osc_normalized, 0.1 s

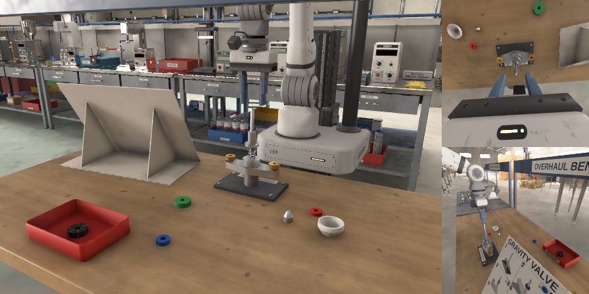R 457 15 247, 0 0 -100, 2 -100 0, 42. Base. Camera 1275 421 420, -81 -50 -31, -52 85 -1

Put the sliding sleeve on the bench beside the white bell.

[0.000, 0.000, -0.021, -0.001, 0.003, -0.013, 0.28, 0.000, 0.000, 0.000]
